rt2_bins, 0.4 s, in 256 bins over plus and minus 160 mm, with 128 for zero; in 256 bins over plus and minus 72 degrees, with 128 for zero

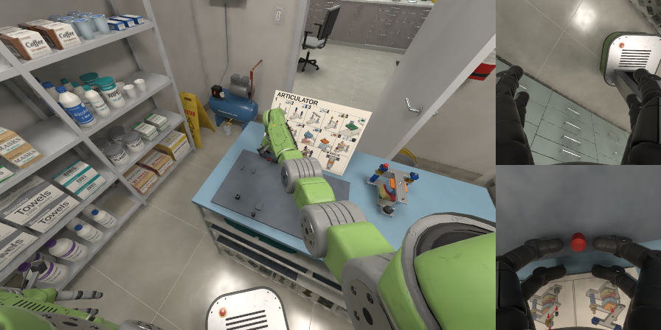R 700 -236 9, 7 -6 -100, 70 72 0, 30, tips 18 -23 131, 18 23 131, -18 23 130, -18 -23 131. L 202 462 86, 0 0 -100, 0 -100 0, 126, tips 18 74 147, 18 -74 147, -18 -74 147, -18 74 147. Base. Head -10 50. Camera 109 -13 699, 63 -11 -77, -17 -98 0

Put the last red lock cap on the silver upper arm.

0 128 128 128 128 128 128 221 128 130 128 128 124 128 128 124 128 128 132 128 128 128 128 128 128 128 0 128 128 128 128 128 128 128 128 128 128 128 128 128 128 128 128 128
